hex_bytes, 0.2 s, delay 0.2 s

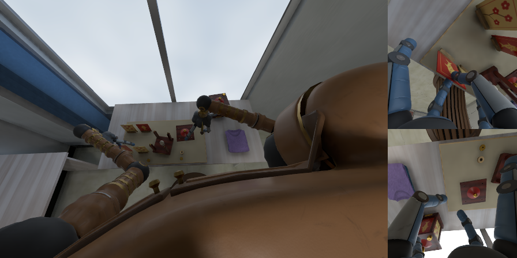R 53 836 420, 0 100 0, -67 0 74, 42, tips 0 -31 179, 142 0 161, 0 31 179, -146 0 158. L -564 934 308, 20 98 1, -5 0 100, 0, tips 0 9 178, 117 0 176, 0 -8 178, -117 0 176. Camera 1846, 0 90 44, 100 0 0

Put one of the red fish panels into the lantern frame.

800800800800800800C978008008008008008008008008008008008007967FC691800800800FFF800800800800800800800800800800800800
